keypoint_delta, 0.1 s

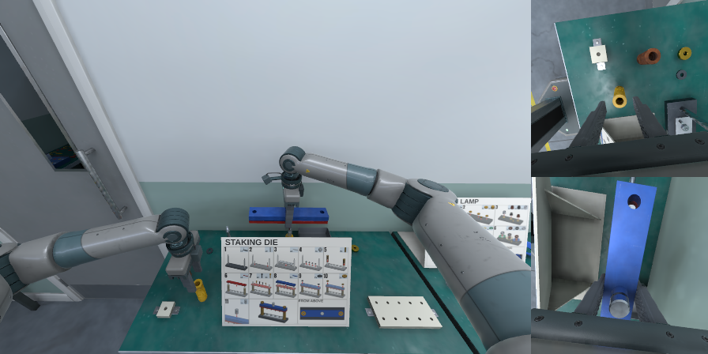R 86 529 508, 0 100 0, 1 0 100, 50. L -235 619 325, -1 100 1, -1 -1 100, 54. Base. Camera 1552, 0 55 84, 100 0 0

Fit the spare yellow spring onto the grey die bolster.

R500495499500500511500500491 L499508499502501500502500500 B500500500
